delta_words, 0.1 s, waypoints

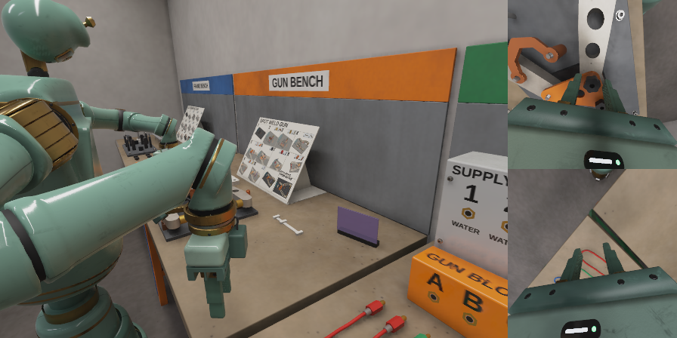R -68 306 341, 0 100 0, 9 0 100, 39. L -322 348 991, 0 100 0, -100 0 8, 40. Base. Camera 1287, -2 30 95, 100 6 0

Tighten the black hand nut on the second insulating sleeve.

R right 0 ccw 1 L right 0 cw 6 close 1 B500500500
